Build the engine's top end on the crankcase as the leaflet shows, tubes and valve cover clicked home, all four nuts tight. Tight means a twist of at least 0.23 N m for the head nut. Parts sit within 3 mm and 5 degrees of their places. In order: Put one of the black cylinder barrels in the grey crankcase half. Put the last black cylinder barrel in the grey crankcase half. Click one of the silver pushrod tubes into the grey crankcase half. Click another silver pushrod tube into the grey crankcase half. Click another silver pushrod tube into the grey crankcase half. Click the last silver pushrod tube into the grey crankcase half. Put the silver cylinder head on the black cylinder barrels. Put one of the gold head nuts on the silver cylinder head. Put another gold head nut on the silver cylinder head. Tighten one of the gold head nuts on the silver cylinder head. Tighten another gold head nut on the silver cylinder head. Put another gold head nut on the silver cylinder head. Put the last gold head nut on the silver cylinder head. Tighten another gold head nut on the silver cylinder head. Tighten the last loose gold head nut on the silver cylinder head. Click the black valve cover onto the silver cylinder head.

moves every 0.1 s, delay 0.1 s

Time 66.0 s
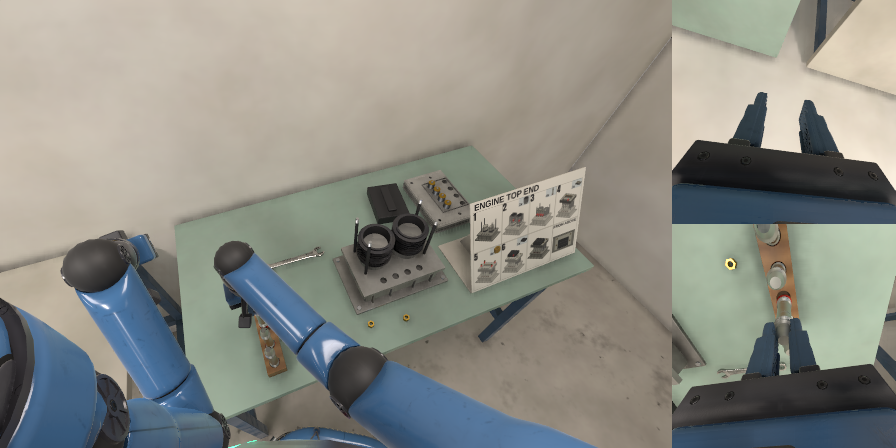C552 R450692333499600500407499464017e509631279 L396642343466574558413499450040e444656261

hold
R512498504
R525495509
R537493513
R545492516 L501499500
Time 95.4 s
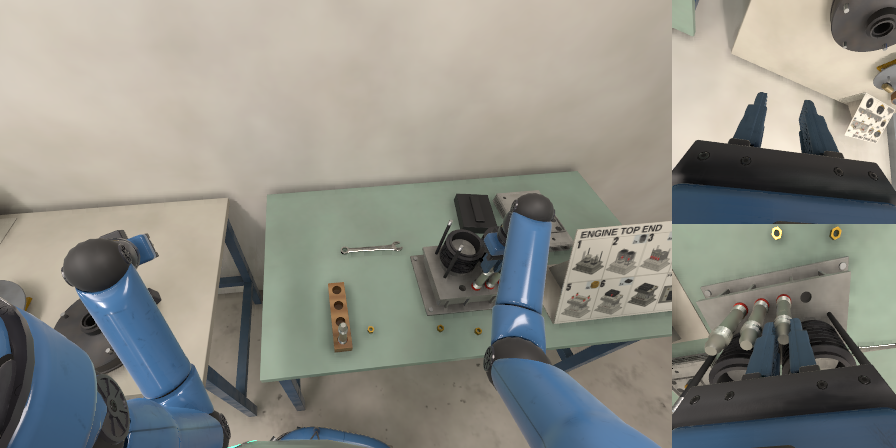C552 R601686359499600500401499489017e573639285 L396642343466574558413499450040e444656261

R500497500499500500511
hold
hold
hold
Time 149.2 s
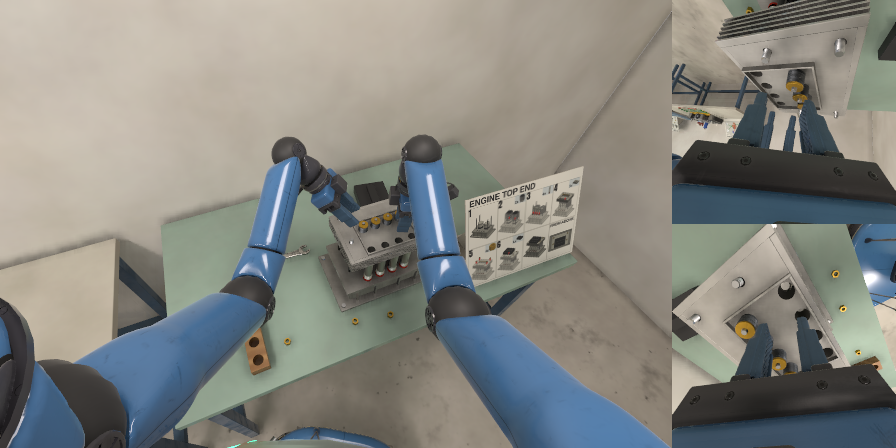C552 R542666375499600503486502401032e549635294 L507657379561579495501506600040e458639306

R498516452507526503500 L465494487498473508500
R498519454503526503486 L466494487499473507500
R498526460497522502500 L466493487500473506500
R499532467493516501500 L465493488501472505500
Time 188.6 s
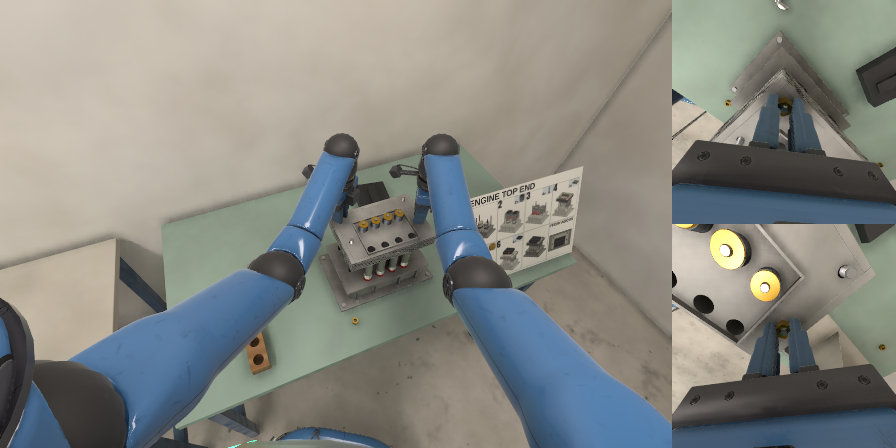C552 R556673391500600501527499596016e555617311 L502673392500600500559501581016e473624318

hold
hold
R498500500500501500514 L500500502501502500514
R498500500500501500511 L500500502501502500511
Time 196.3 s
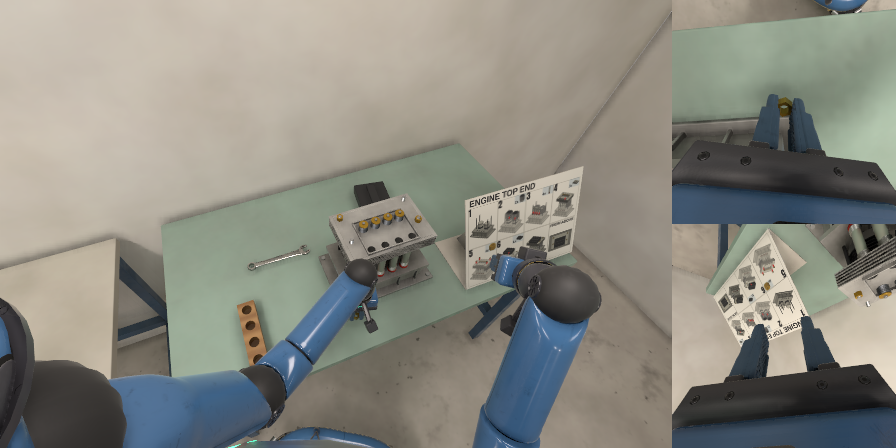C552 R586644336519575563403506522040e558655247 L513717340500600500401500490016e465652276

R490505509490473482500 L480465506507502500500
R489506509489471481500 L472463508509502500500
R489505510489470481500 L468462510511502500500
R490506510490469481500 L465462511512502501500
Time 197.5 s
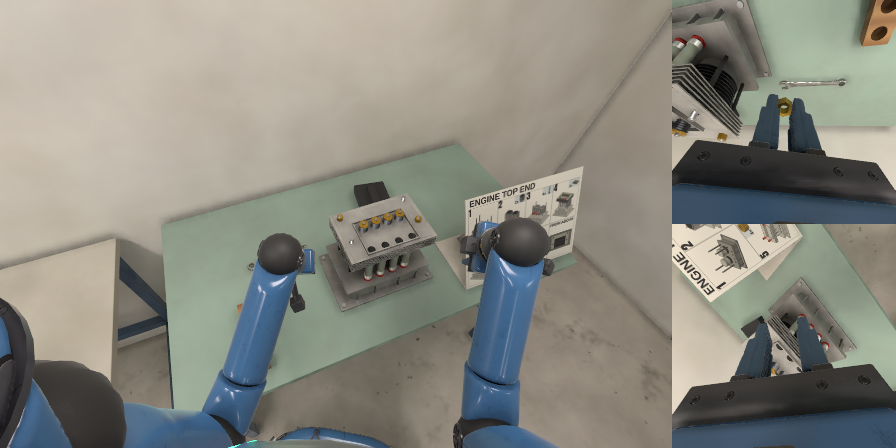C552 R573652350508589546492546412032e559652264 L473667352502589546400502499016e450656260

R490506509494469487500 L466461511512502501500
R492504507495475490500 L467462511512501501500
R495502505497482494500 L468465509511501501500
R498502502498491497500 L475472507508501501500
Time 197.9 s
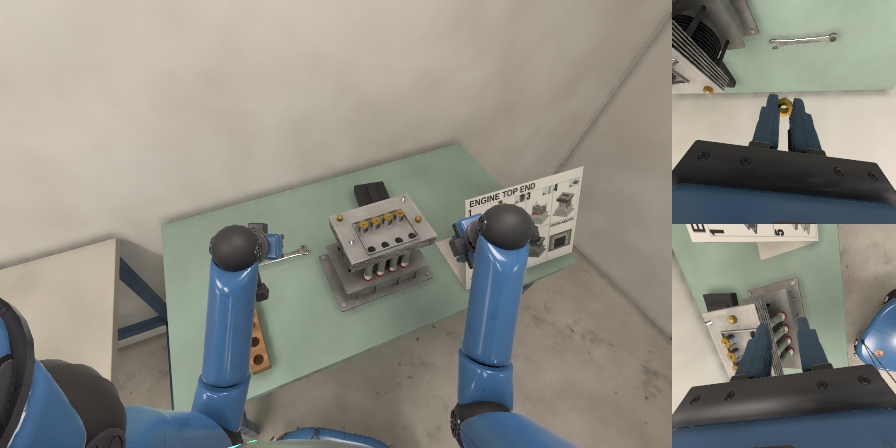C552 R569654354506591541537536414032e558650267 L458650356502579561400501503016e449656261

L483480505506501501500
R500500499500500500500 L491489503504500501500
R500499500
R500499500
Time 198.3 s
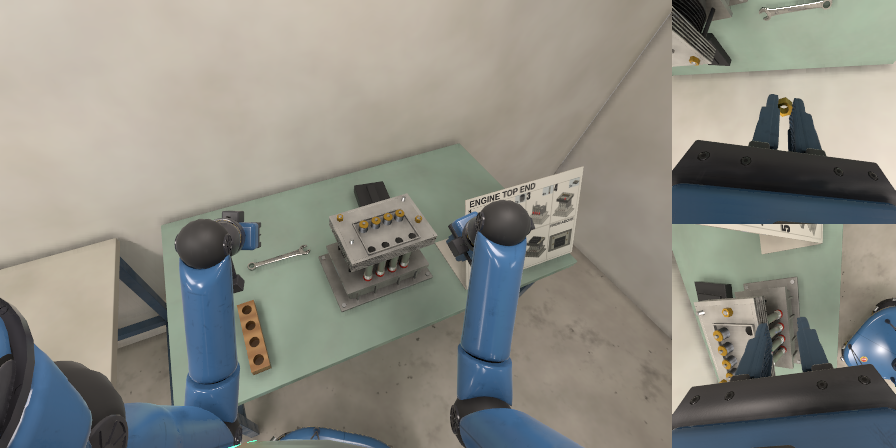C552 R569654354505592540542534416032e558650268 L451643358502574567400499504016e449656262

hold
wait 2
B500499500
B500496502
B499493505
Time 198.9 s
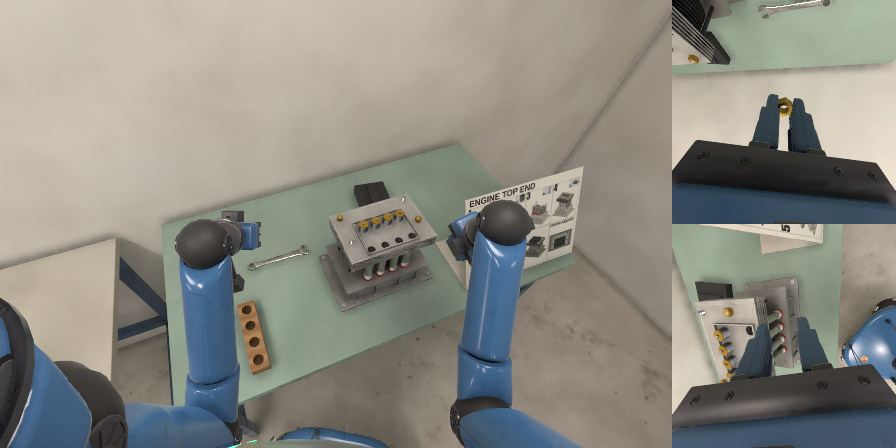C552 R569654354505592540541534416032e559650268 L452643358502574567400499503016e449656262

B498489508
B497485510
B497481513
B497477516
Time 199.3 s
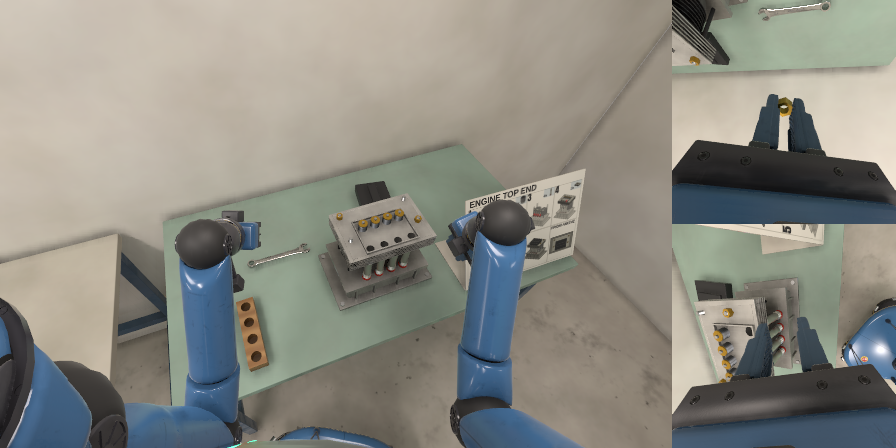C552 R569654354505592540541534416032e559650267 L452643358502574567400499503016e449656262

B496474518
B496471520
B496468522
B495464525
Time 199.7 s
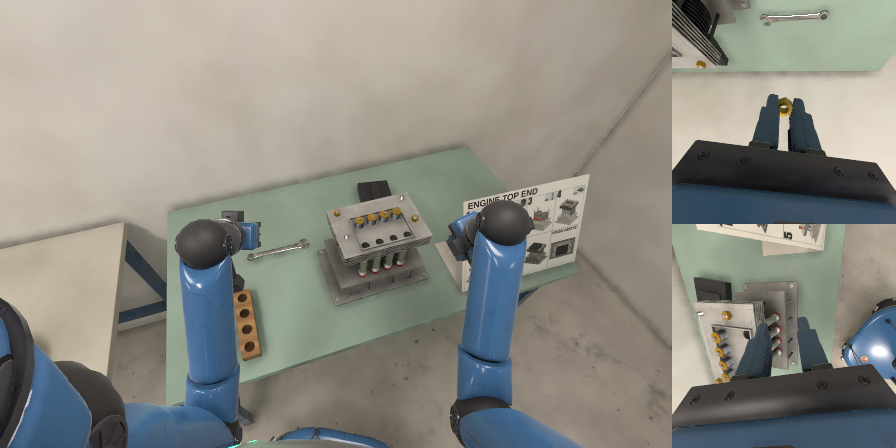C552 R569654354505591540541534416032e560650268 L452643358502574567400499503016e450656261

B494461527
B494458528
B494456530
B494454532
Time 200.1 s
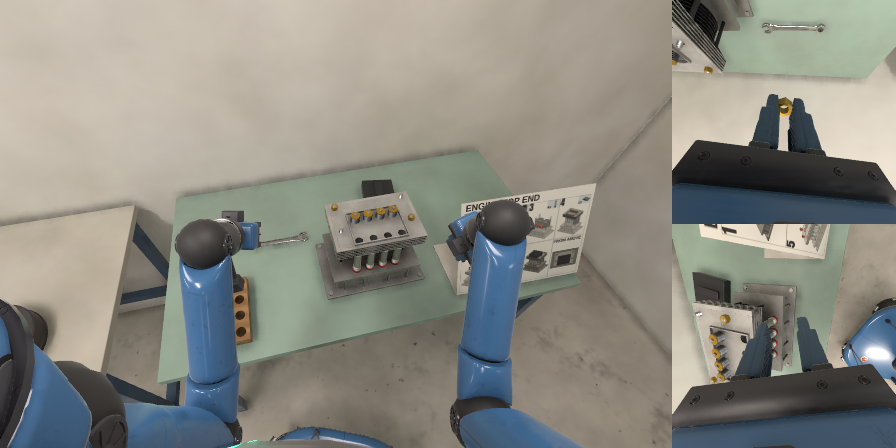C552 R569654354505591540541534416032e561650268 L452643358502574567400499503016e451656261

B494451534
B493449535
B493447536
B493446537
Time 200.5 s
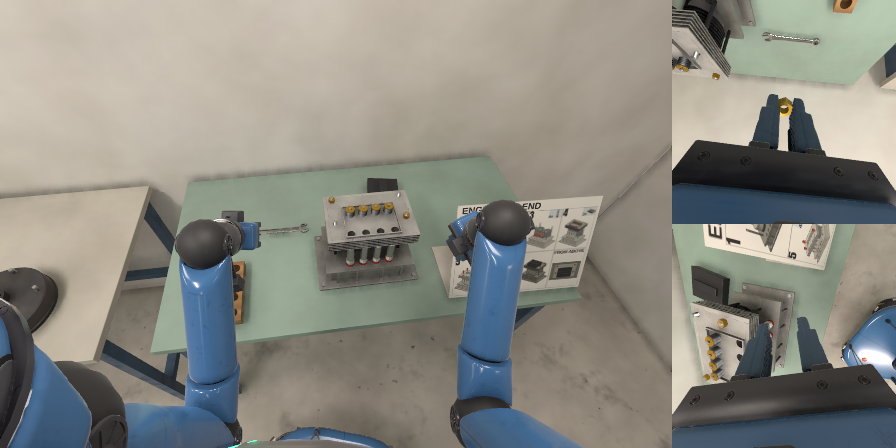C552 R569654354505592540541534416032e561650267 L452643358502574567400499503016e451656260

B493445538
B493444539
B493443540
B493442540
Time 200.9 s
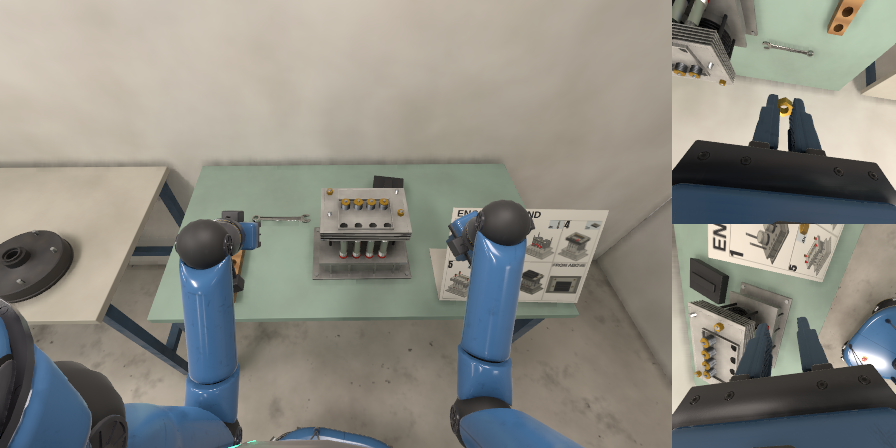C552 R569654354505591540541534416032e561650268 L452643359502574567400499503016e451656261

B493442540
B493442540
B492442540
B492443539
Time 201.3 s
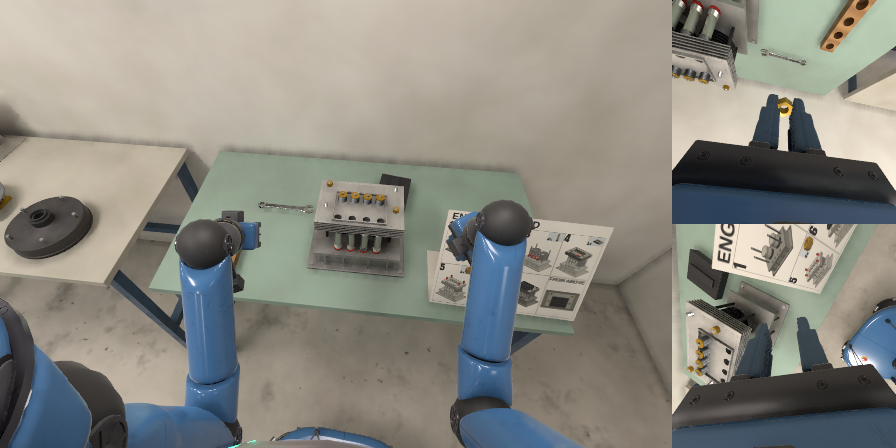C552 R569654354505591540541534416032e561650268 L451643358502574567400499503016e451656261

B493444539
B493445538
B493446537
B493447536
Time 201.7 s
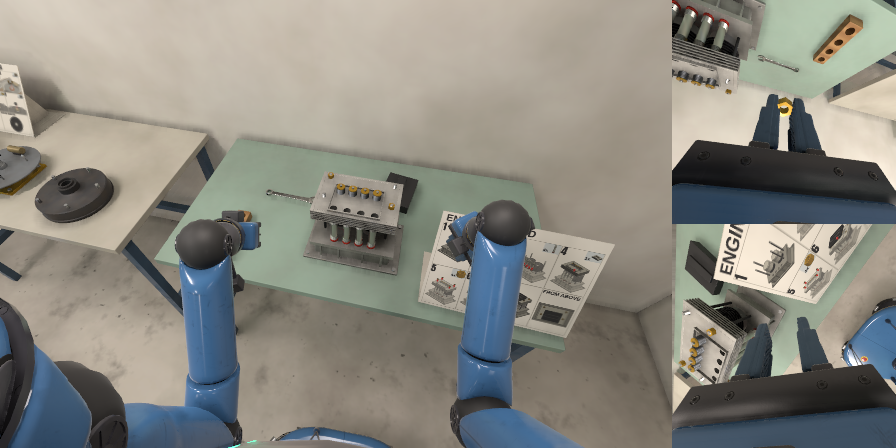C552 R569654354505591540541534416032e560650268 L451643359502574567400499503016e451656261

B494449535
B494452534
B494454532
B494456530
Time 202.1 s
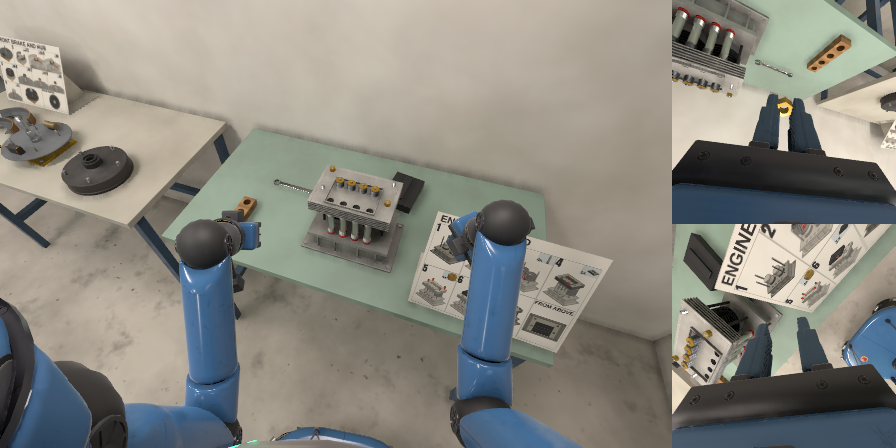C552 R569654354505591540541535416032e560650268 L451643359502574567400499503016e450656261

B494458529
B494461527
B495464524
B496468522
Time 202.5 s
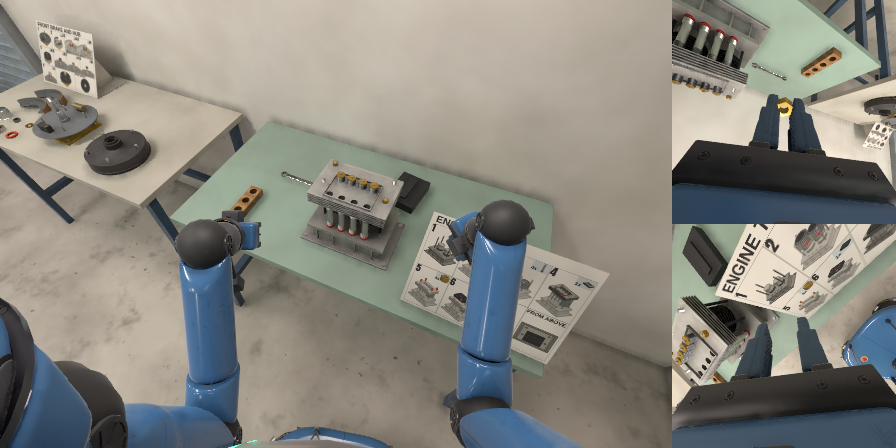C552 R569654354505591540541534416032e559650268 L451643358502574567400499503016e450656261

B496471520
B496474518
B496478516
B497482513
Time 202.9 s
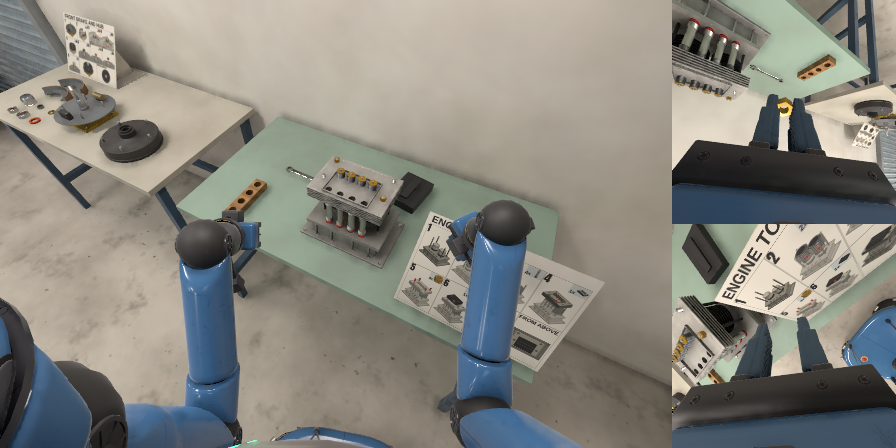C552 R569654354505592540541534416032e559650268 L451643358502574567400499503016e449656262

B498485510
B498489508
B499493505
B500496502
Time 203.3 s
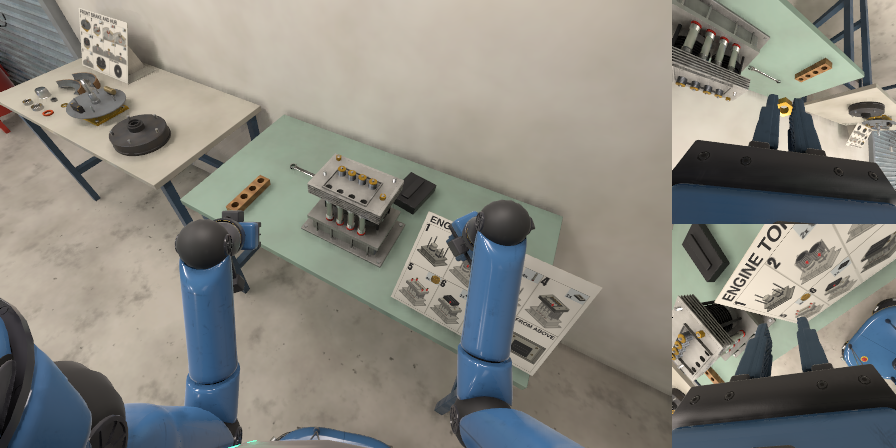C552 R569654354505591540541535416032e558650268 L451643358502574567400499503016e448656262

B500498501
B499496503
B498492505
B498488508
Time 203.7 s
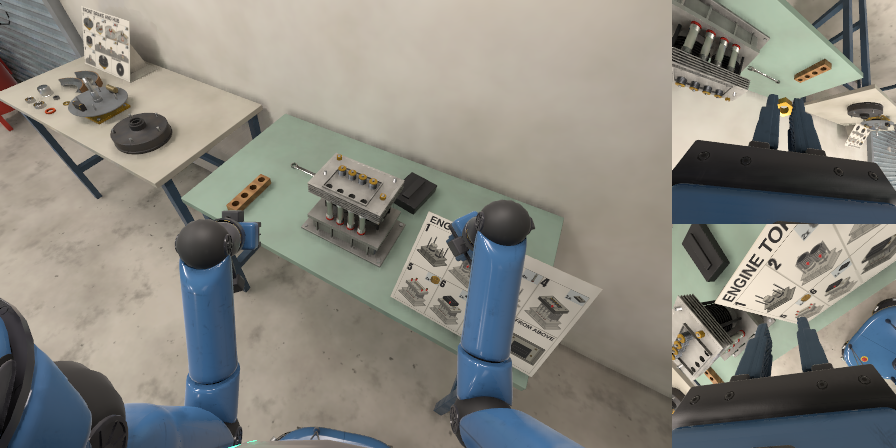C552 R569654354505592540541534416032e560650267 L452643358502574567400499503016e450656261

B498484511
B497480513
B496477515
B496474518
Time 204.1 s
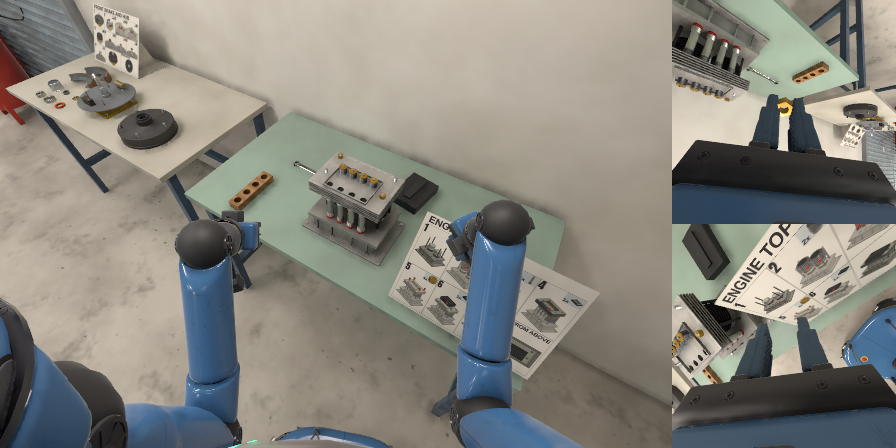C552 R569654354505592540541534416032e559650268 L451643358502574567400499503016e450656261

B496470521
B495467523
B495464525
B494461527
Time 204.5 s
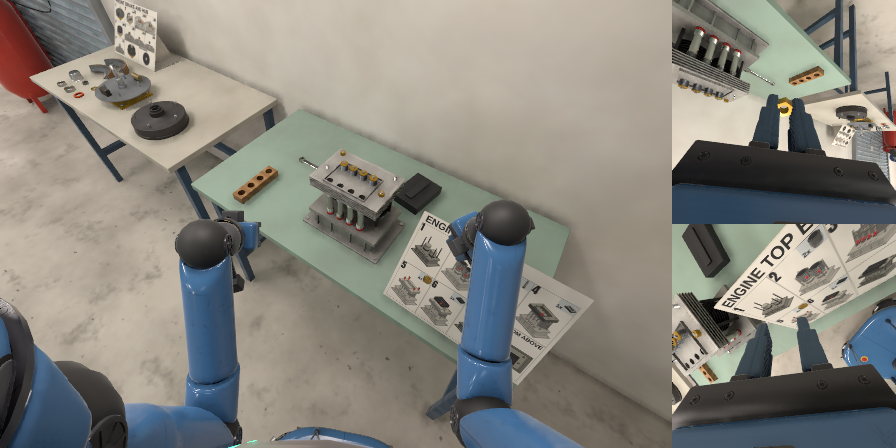C552 R569654354505592540541534416032e559650268 L452643358502574567400499503016e449656262

B494458529
B494455530
B494453532
B493451533
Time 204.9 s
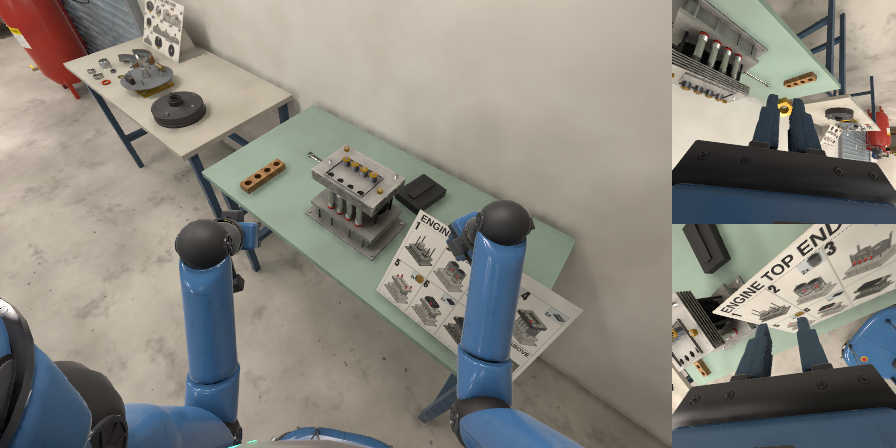C552 R569654354505591540541534416032e561650268 L452643358502574567400499503016e451656261

B493449535
B493448536
B493446537
B493445538
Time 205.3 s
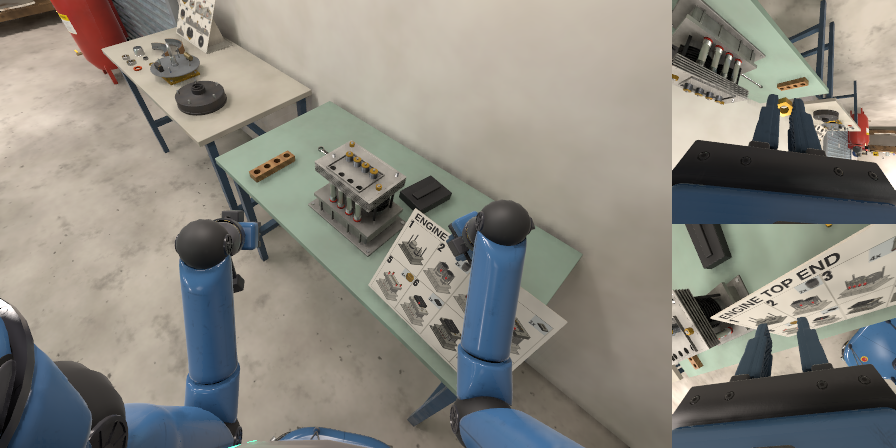C552 R569654354505591540541534416032e561650268 L452643358502574567400499503016e451656261

B493443539
B492443539
B492443539
B493442539
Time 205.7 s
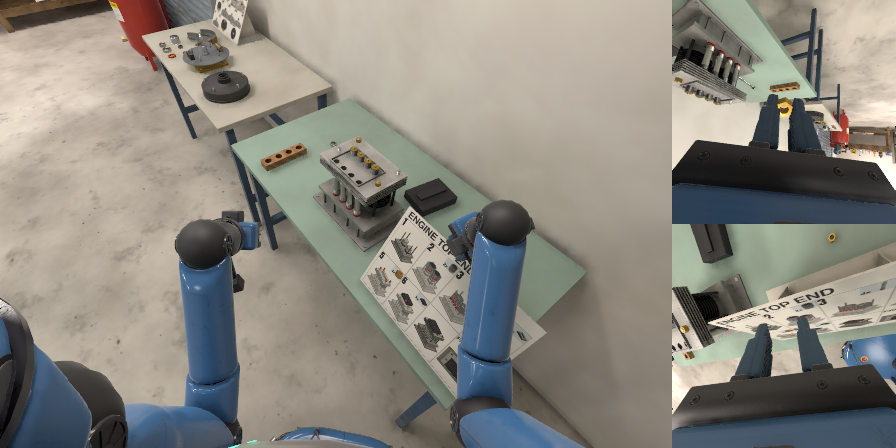C552 R569654354505592540541534416032e558650268 L451643358502574567400499503016e449656262

B493442539
B492443540
B492443539
B493443538
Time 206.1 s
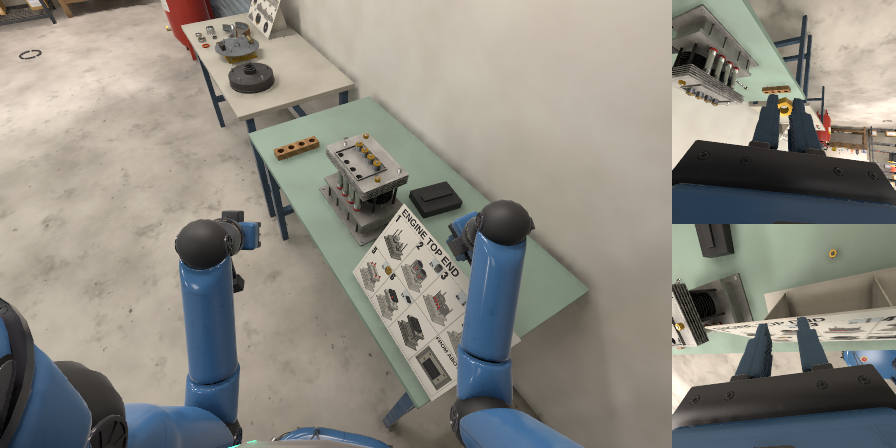C552 R569654354505591540541534416032e561650268 L451643358502574567400499503016e451656261

B493445538
B493447537
B493448536
B493450534
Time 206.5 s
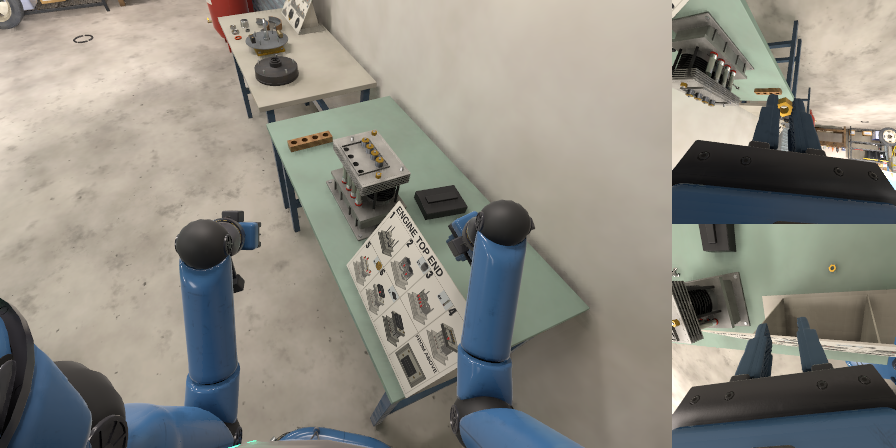C552 R569654354505591540541535416032e560650268 L451643359502574567400499503016e450656261

B493452533
B494454531
B494456530
B494459528
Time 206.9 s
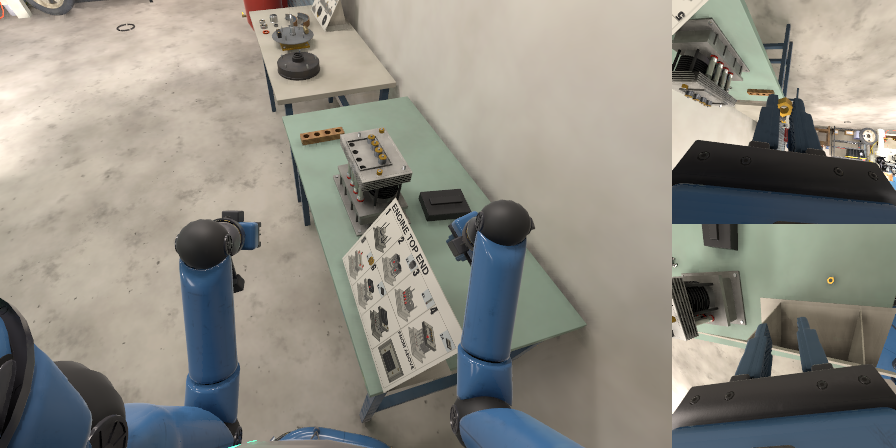C552 R569654354505591540541535416032e558650268 L451643359502574567400499503016e448656263

B494462526
B495465524
B496468522
B496471520
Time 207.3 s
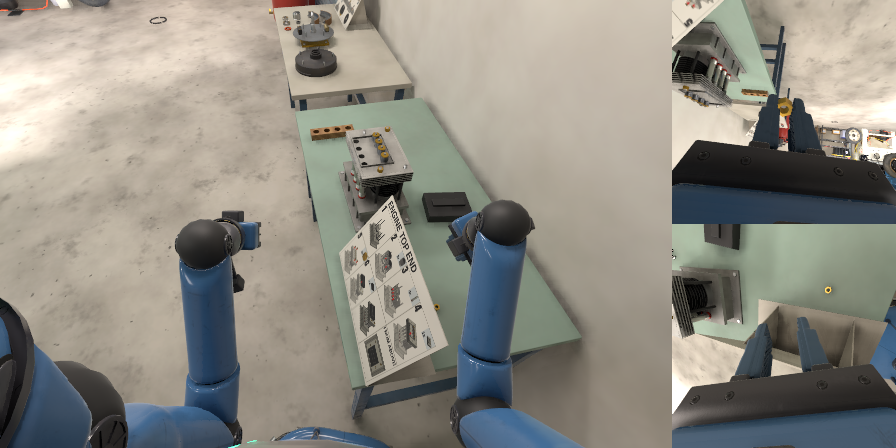C552 R569654354505591540541535416032e559650268 L451643359502574567400499503016e449656262

B496474517
B496478515
B497482513
B498486510
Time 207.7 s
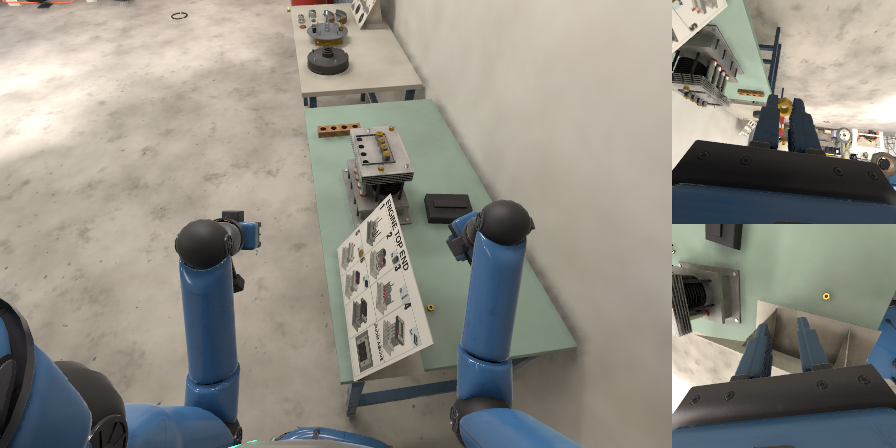C552 R569654354505592540541535416032e558650268 L451643358502574567400499503016e449656262

B499490507
B499493505
hold
R499500500
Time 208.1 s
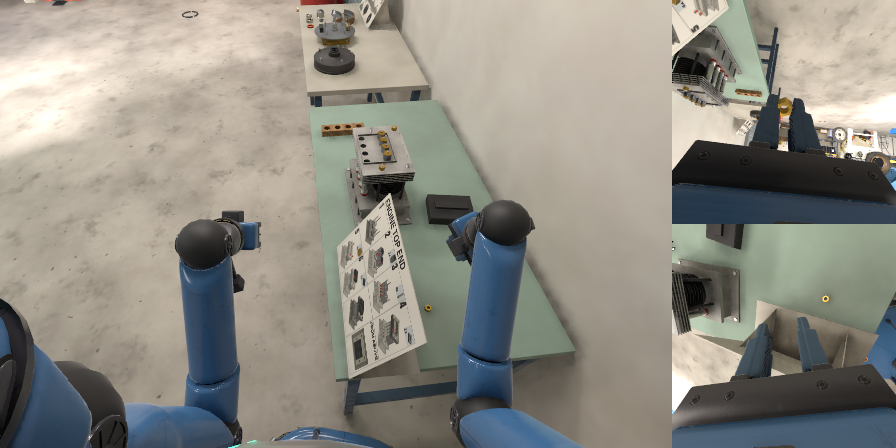C552 R569654354505592540541534416032e558650268 L451643358502574567400499503016e448656262

hold
hold
hold
hold
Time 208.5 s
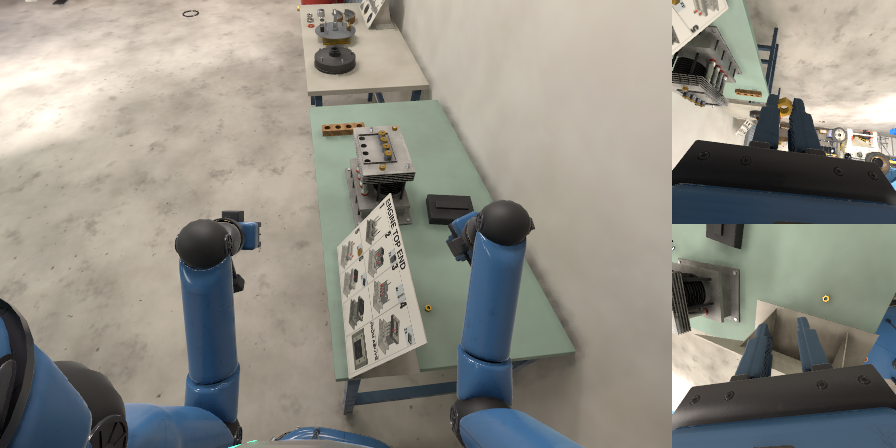C552 R569654354505591540541534416032e558650268 L452643358502574567400499503016e449656262

R501512499498500500500
R500525498495500501500
R500537498492500501500
R500544498491500501500
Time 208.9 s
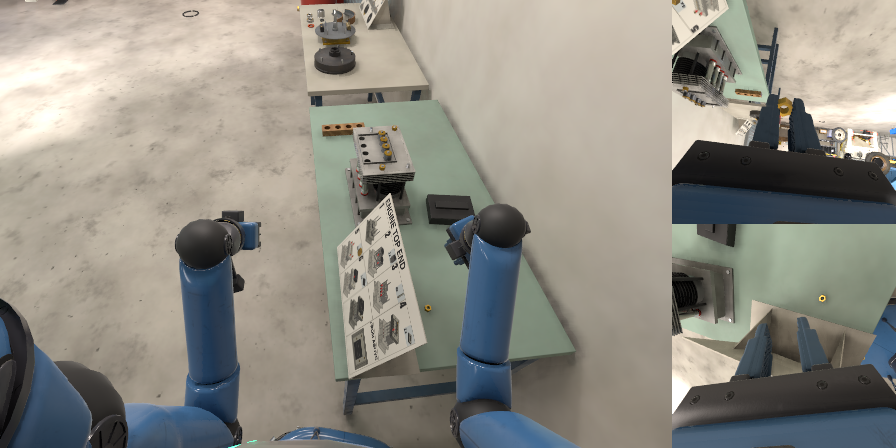C552 R569662354505594535541530414032e558651266 L451643358502574567400499503016e448656262

R500548498490500501500
R500549497490500501500
R501548496490500501500
R501548496490500502500
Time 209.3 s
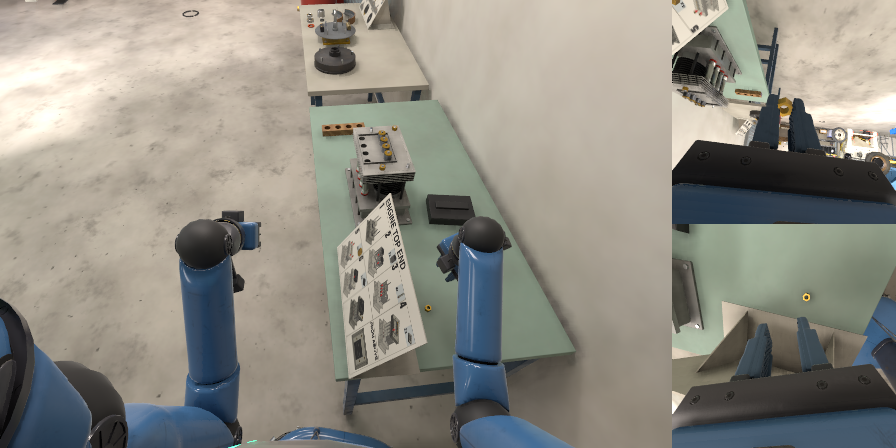C552 R569684352503598520541517410032e558651265 L451643358502574567400499503016e449656262

R501547497491500502500
R501547498491500501500
R500544498491500501500
R499539498492500501500
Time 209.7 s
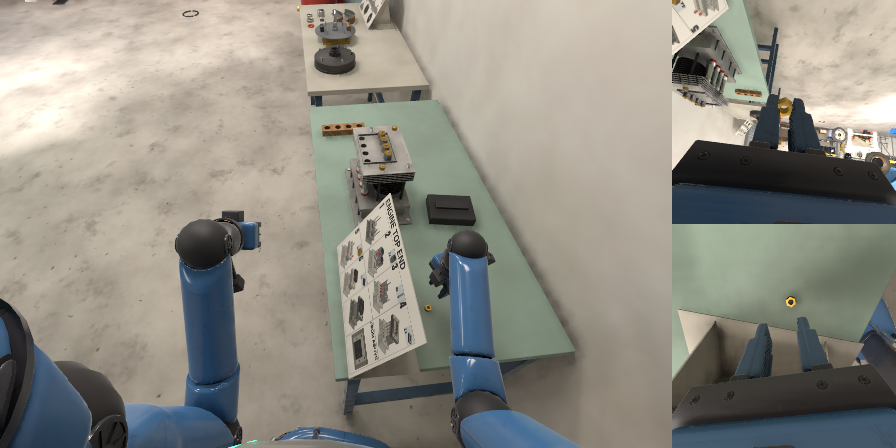C552 R570705351501600505541504409032e559650270 L451643358502574567400499503016e448656262

R500530499
R500521500
R500515499
R500512499
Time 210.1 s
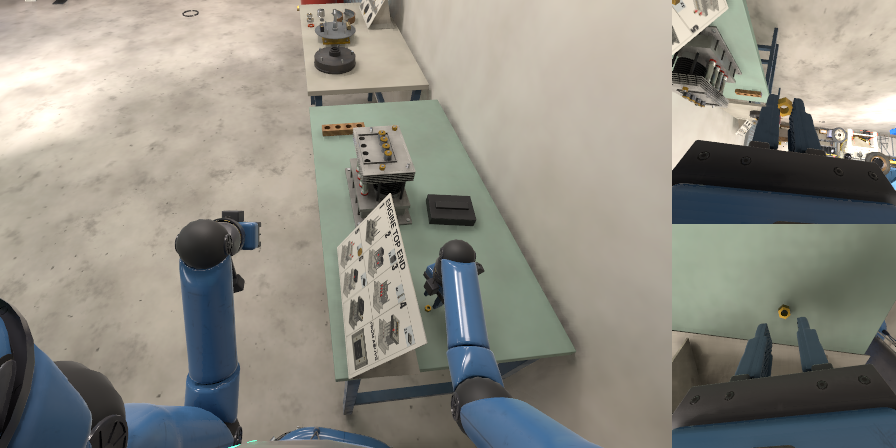C552 R569718351500600499541499409032e559649272 L451643358502574567400499503016e448656262

R500507499
hold
hold
R500509500500499500500
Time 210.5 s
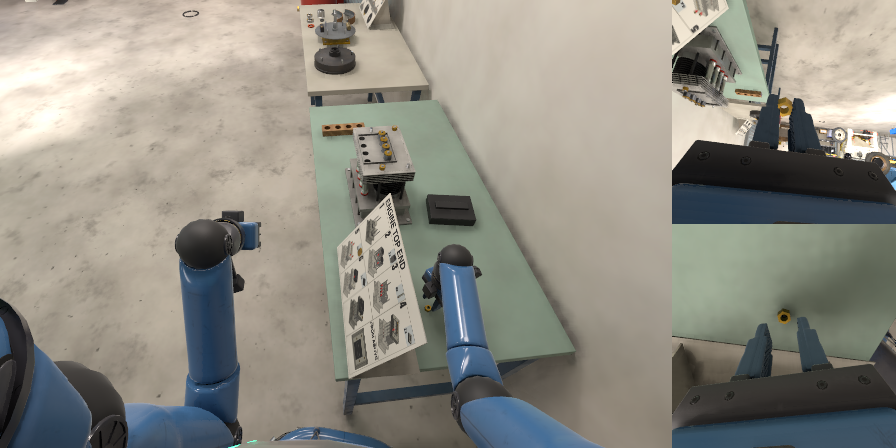C552 R569720351500600500541500409032e559649272 L451643358502574567400499503016e448656262

R500518499
R500520499
R500518500
R500515500
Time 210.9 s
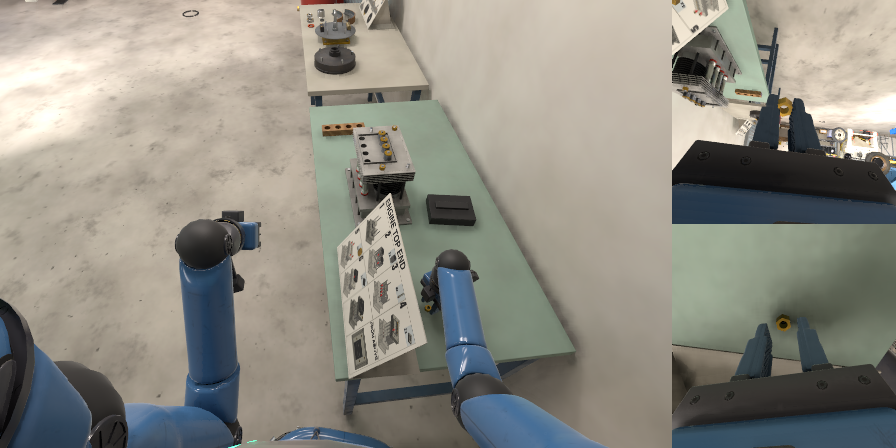C552 R569728351500600499541500409032e559648274 L451643358502574567400499503016e449656262

R500510500
R500505500
hold
hold
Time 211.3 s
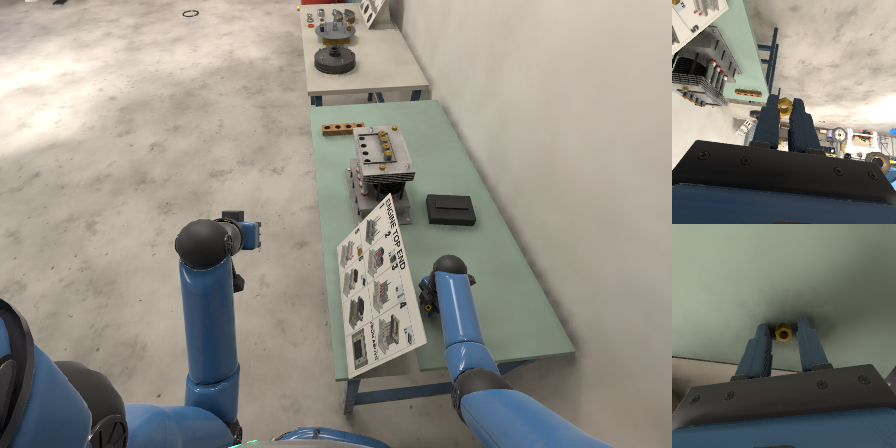C552 R569731351500600500541500409032e559647275 L451643358502574567400499503016e448656262

R500500499500500500468
hold
hold
hold
hold
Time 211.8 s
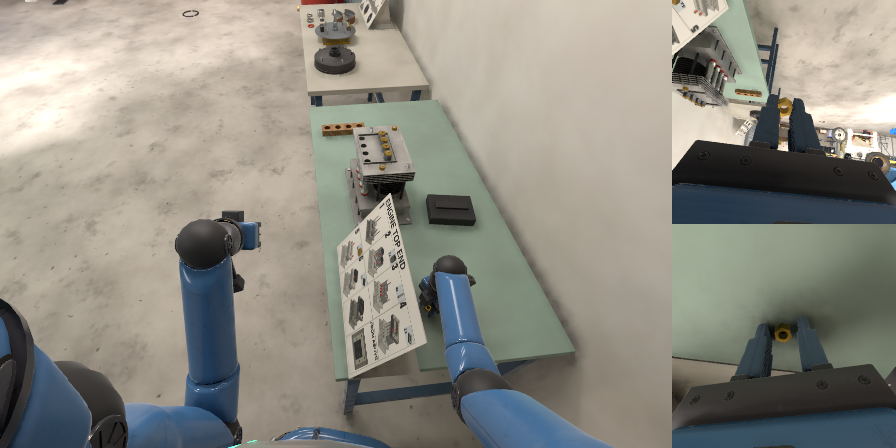C552 R569732350500600500541500409018e559647275 L451643358502574567400499503016e448656262

hold
hold
hold
R500494500
R500489500
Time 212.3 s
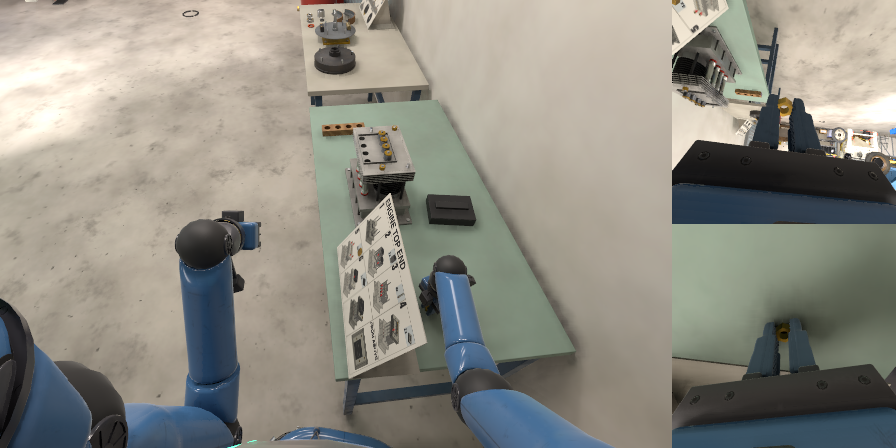C552 R569731351500600500541500409016e559647275 L451643358502574567400499503016e448656262

R499485500
R499482500
R500482500
R500486499
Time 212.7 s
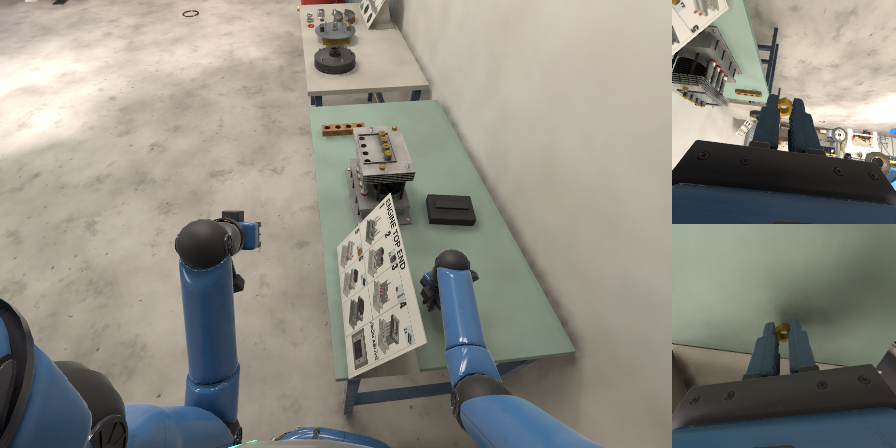C552 R569724351500600500541500409016e559648273 L451643358502574567400499503016e448656262

R500492499
hold
hold
hold
hold
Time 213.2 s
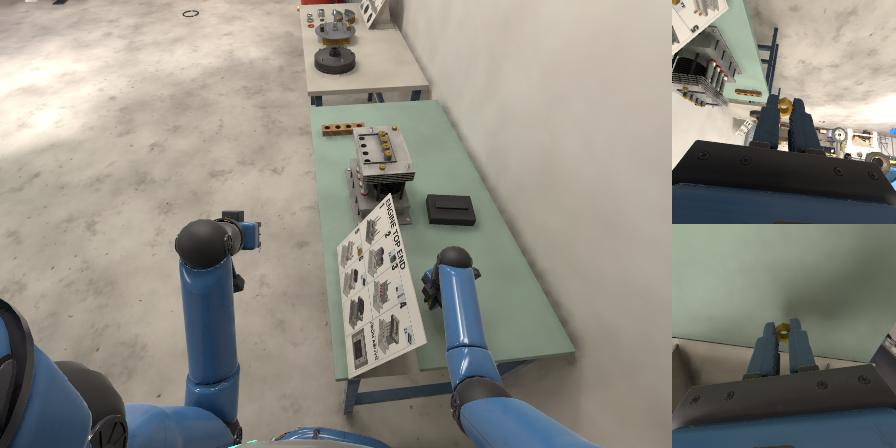C552 R569721350500600500541500409016e559649272 L451643358502574567400499503016e448656262

R500486501502500500500 L503502505497493494500
R500471502504500499500 L506505511494486488500
R501459502505500499500 L509507516492480484500
R501452501506500499500 L511508520490474481500
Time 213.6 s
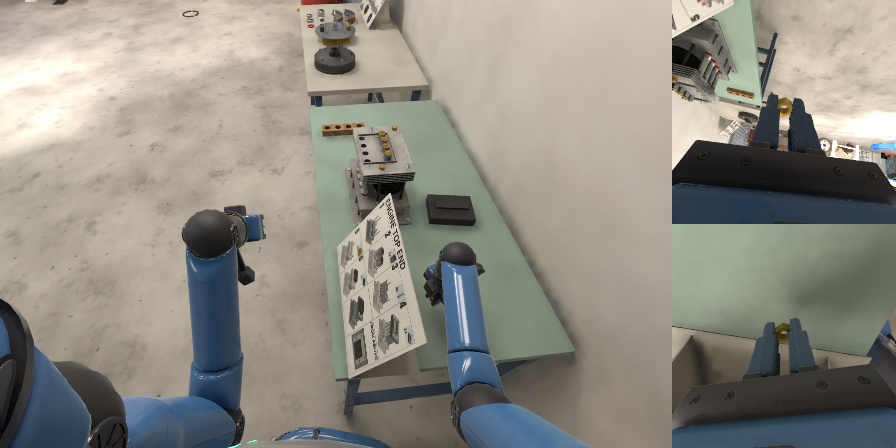C552 R569710351501600505541504409016e559650268 L454645363501579562402514484016e449655270

R501448502507500499500 L512508521489471480500
R500447502507500499500 L512508520489470480500
R499446503507500500500 L512508520489470482500
R496446505507499500500 L513508520489469483500
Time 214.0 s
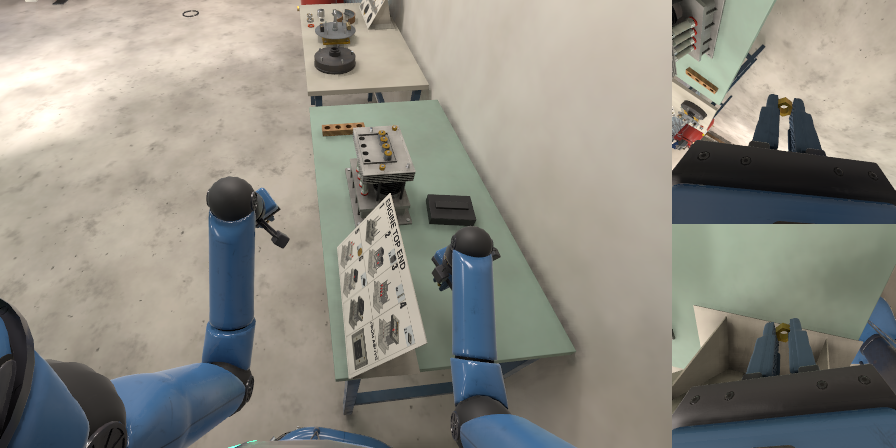C552 R569690352502599515541513410016e558651265 L459648371501587549423532445016e451652281

R490449511506496499500 L512508520489468484500
R482453517504492498500 L512509521490467486500
R474462523501486497500 L512509522490466487500
R468471528499480496500 L511508522491466488500
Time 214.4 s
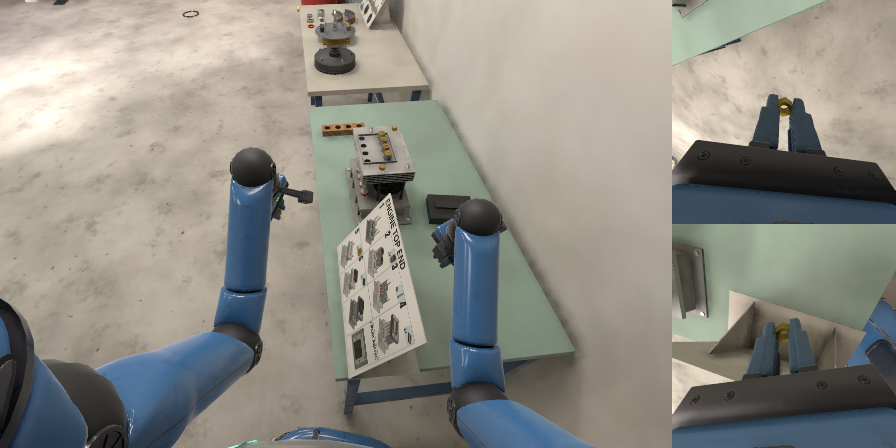C552 R562666359502597523553518417016e556647275 L465653382501595533475532409016e455644299

R463477531499478496500 L511508522491466490500
R461480532499479497500 L511508521491465491500
R461481531498479498500 L512508520490465492500
R461481530497479498500 L512507519489465494500
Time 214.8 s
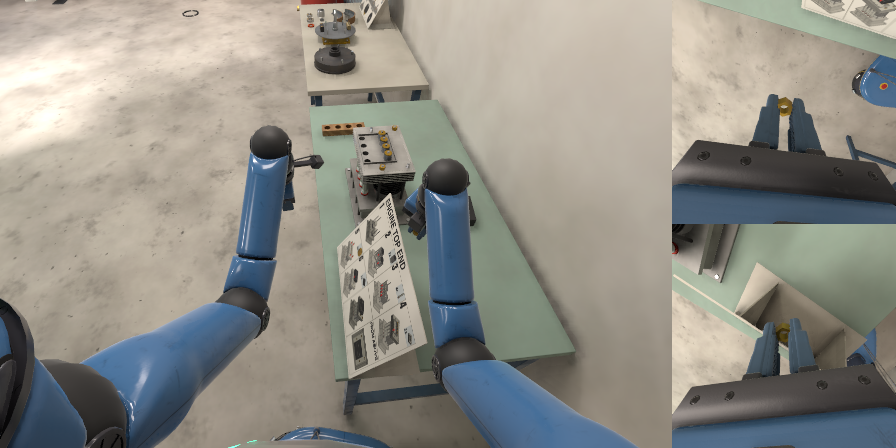C552 R545657373500598521578513439016e550638290 L470657392500598518529517406016e458636310

R462481530496479498500 L512506519489466496500
R464483528496481498500 L511506519490468497500
R471486522497485498500 L509504515492474498500
R480489516499489499500 L506502510495481499500
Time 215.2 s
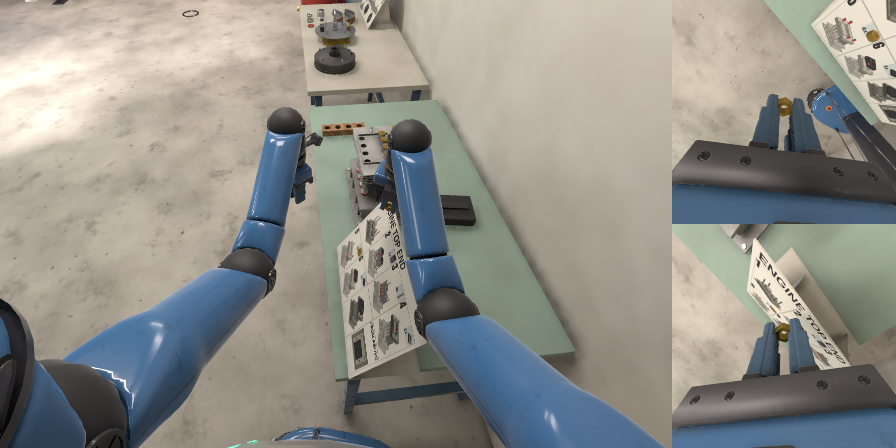C552 R529650385499599514593506463016e543624304 L474660400500600502570501428016e461623322

R490494508500494500500 L503501504498490500500
hold
hold
hold
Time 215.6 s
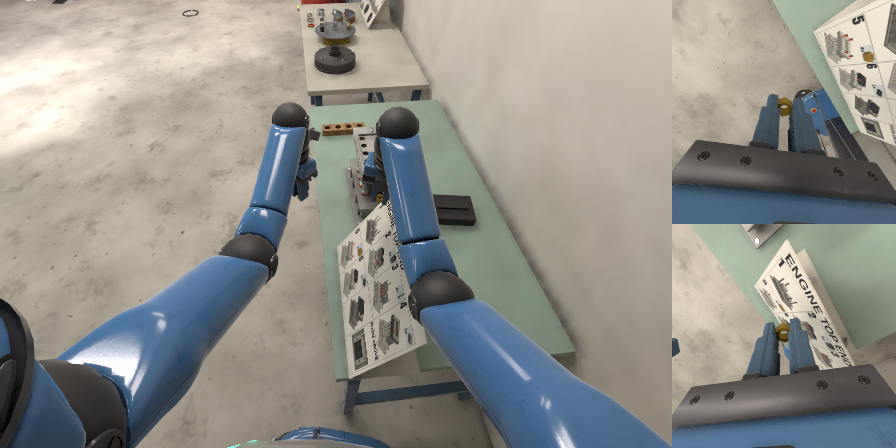C552 R527649388498599514594506468016e541622306 L475660401500600500576500435016e461621325

hold
hold
L499500501
R500500500 L499500501
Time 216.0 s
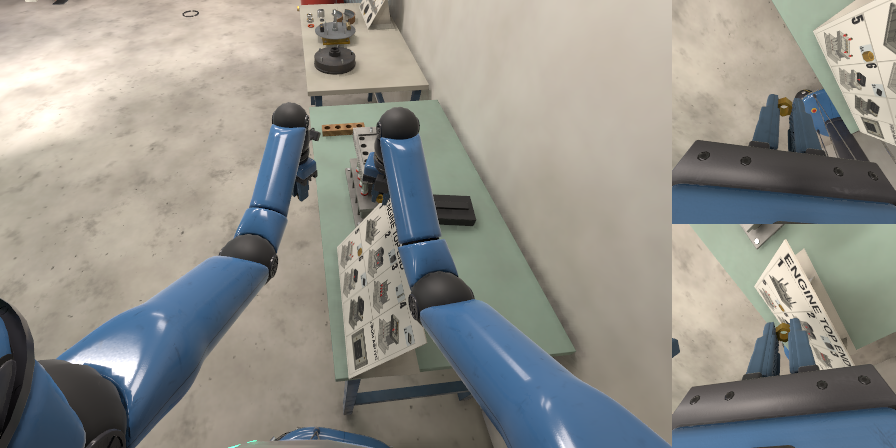C552 R527649387498599514594506468016e542622306 L475660401500600500576500435016e461621324

R500500500
hold
hold
hold
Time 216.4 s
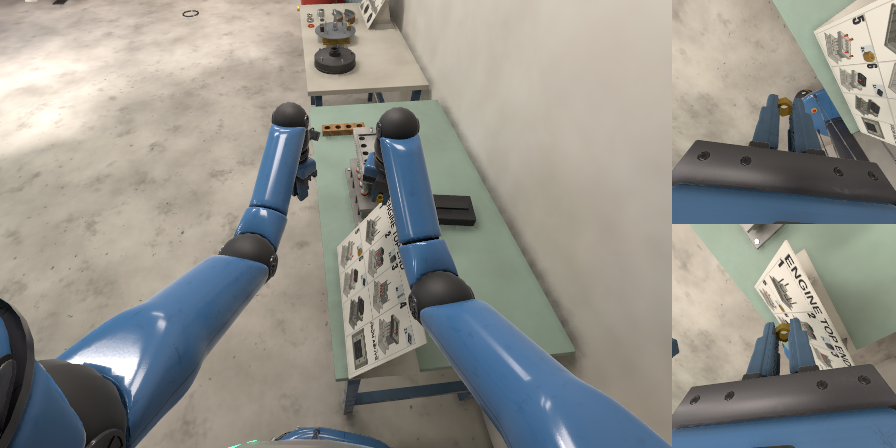C552 R527649388498599514594506468016e541622306 L475660402500600500576500435016e461621325

B500502498
B502510491
B504520481
B507530471
